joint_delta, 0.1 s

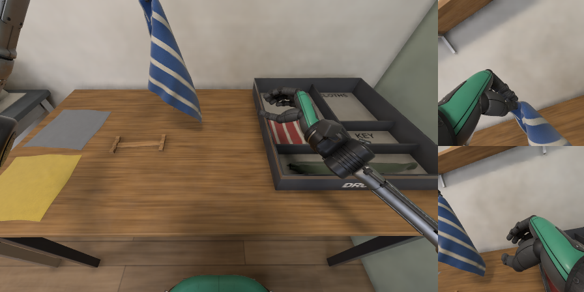R joints 6 50 -17 129 -4 -20 101, 514 -127 261, 55 75 -37, 79 -32 52, 30, tips 15 24 124, 21 69 125, 4 69 125, -13 70 121, -28 72 109. L joints 80 32 -36 91 34 -76 42, 667 171 472, 51 -18 -84, -86 -11 -49, 0, tips 13 -38 126, 20 -51 126, 5 -50 127, -12 -47 122, -28 -49 109. Torso joints 281. Base. Head 0 43. Camera 120 0 534, 67 0 -74, 0 -100 0

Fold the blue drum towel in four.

Rt500500500i500500500m500500500r500500500l500500500 L495497497536492474524500t505473489i499512495m499508496r500500500l500500500 B500500500
